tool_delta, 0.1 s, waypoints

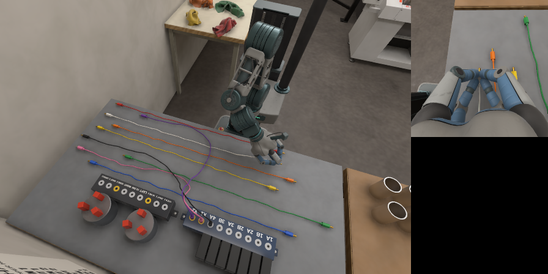R 308 745 393, 63 74 -22, -73 47 -49, 9, tips 0 -13 158, 12 0 158, 0 15 158, -15 0 158. Base. Camera 806, 2 83 56, 100 -2 0

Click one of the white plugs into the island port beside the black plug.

R502500497500500500491t500500500i500500500m500491496r509500496 B500500500
